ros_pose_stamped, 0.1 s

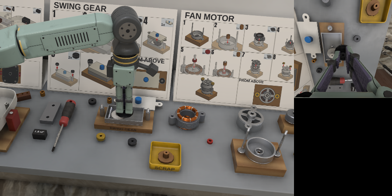R 635 -398 101, -1 0 -100, -98 18 1, 14. Camera -65 -363 686, 78 -11 -62, -10 -99 5
pose: {position: {x: 0.6346, y: -0.3978, z: 0.1011}, orientation: {x: 0.641, y: -0.767, z: -0.006, w: 0.004}}
gripper: {position: 0.0140}

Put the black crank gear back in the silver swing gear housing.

pose: {position: {x: 0.6653, y: -0.4099, z: 0.0911}, orientation: {x: 0.641, y: -0.767, z: 0.000, w: 0.001}}
gripper: {position: 0.0090}
